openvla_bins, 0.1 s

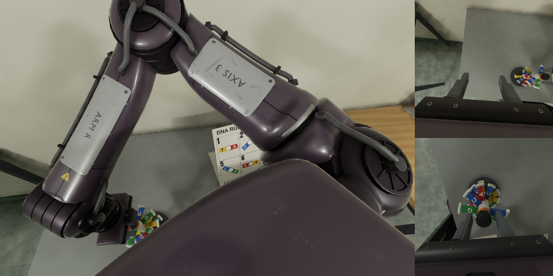R -224 252 491, 0 55 83, -9 -83 55, 45. L -501 200 283, -7 12 99, 99 -12 8, 60. Base. Head -38 56. Camera 787, 0 -56 -83

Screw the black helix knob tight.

128 128 128 128 128 128 89 128 128 128 128 128 128 138 128 128 128 128 128
